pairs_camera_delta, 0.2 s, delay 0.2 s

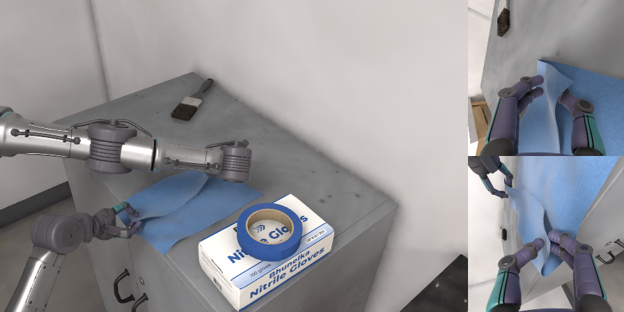R -192 121 870, 54 -2 84, -4 100 5, 4, tips 0 -7 96, 8 8 97, -8 8 96. L -45 18 992, -27 2 96, 60 79 15, 4, tips 0 8 96, 8 -8 96, -8 -7 97. Camera 662, 1 -78 -62

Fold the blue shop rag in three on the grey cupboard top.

R: position x=+0 y=+0 z=+0 grip=+14 thumb thumb_x=+0 thumb_y=-7 thumb_z=+0 index index_x=+0 index_y=+7 index_z=+0 middle middle_x=+0 middle_y=+8 middle_z=+0 | L: position x=+0 y=+0 z=+0 grip=+12 thumb thumb_x=+0 thumb_y=+6 thumb_z=+0 index index_x=+0 index_y=-6 index_z=+0 middle middle_x=+0 middle_y=-6 middle_z=+0
